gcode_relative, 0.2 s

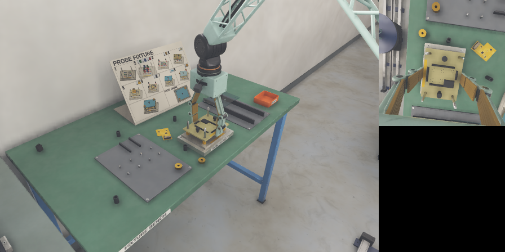R 852 -197 67, 0 -1 -100, 100 1 0, 119. Base. Camera 277 534 710, 55 -60 -57, -73 -68 1

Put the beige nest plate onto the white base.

G91 G1 X-0.1 Y0.0 Z-0.5 A-0.1 B-0.2 C-0.1 S133.2
